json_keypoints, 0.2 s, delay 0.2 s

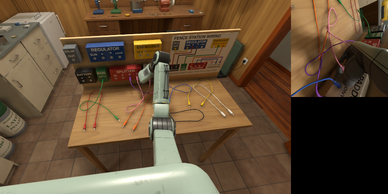R 148 746 92, 31 54 -78, -93 0 -37, 8, tips 22 37 129, 24 76 130, 8 52 90, -13 48 80. Base. Head 83 48. Camera 39 79 682, 8 66 -74, 99 -12 0
{"arm": {"points": [111.0, 681.7, 186.5, 160.7, 746.4, 97.4, 134.9, 746.3, 87.2], "thumb": [22.4, 37.0, 128.8], "index": [23.7, 75.8, 130.2], "middle": [8.3, 51.9, 89.6], "ring": [-13.4, 48.3, 80.4]}, "base": [0.0, 0.0, 0.000], "head": [1.452, 0.839]}

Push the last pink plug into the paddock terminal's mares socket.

{"arm": {"points": [111.7, 680.7, 185.5, 159.0, 745.2, 95.4, 138.1, 745.1, 87.1], "thumb": [22.4, 41.0, 128.7], "index": [23.7, 70.8, 130.2], "middle": [8.3, 52.0, 89.8], "ring": [-13.4, 48.3, 80.3]}, "base": [-0.1, 0.0, 0.000]}
